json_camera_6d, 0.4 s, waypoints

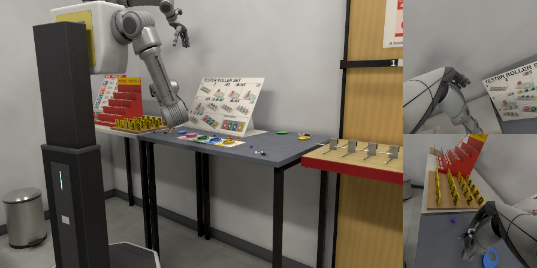R -210 -61 1798, -10 98 17, -12 -18 98, 14, tips 16 29 122, 18 72 123, 6 47 81, -11 43 72. L -116 -526 1895, 2 98 19, -51 18 -84, 104, tips 9 10 133, 25 -112 135, 7 -113 135, -11 -113 131. Base. Camera 1196, -3 -98 -19
{"right": {"position": [-0.210, -0.061, 1.798], "rotation": [-0.987, -0.081, -0.138, -0.121, -0.184, 0.975], "gripper": 0.014, "thumb": [0.016, 0.029, 0.122], "index": [0.018, 0.072, 0.123], "middle": [0.006, 0.047, 0.081], "ring": [-0.011, 0.043, 0.072]}, "left": {"position": [-0.116, -0.526, 1.895], "rotation": [0.859, 0.078, -0.506, -0.511, 0.177, -0.841], "gripper": 0.104, "thumb": [0.009, 0.010, 0.133], "index": [0.025, -0.112, 0.135], "middle": [0.007, -0.113, 0.135], "ring": [-0.011, -0.113, 0.131]}, "base": [0.000, 0.000, 0.000]}

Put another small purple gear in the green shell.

{"right": {"position": [-0.263, -0.037, 1.845], "rotation": [-0.992, -0.124, 0.006, 0.030, -0.198, 0.980], "gripper": 0.014, "thumb": [0.016, 0.029, 0.122], "index": [0.018, 0.072, 0.123], "middle": [0.007, 0.047, 0.080], "ring": [-0.011, 0.043, 0.072]}, "left": {"position": [-0.118, -0.526, 1.895], "rotation": [0.859, 0.077, -0.506, -0.511, 0.178, -0.841], "gripper": 0.104, "thumb": [0.009, 0.010, 0.133], "index": [0.025, -0.112, 0.135], "middle": [0.007, -0.113, 0.135], "ring": [-0.011, -0.113, 0.131]}, "base": [0.000, 0.000, 0.000]}
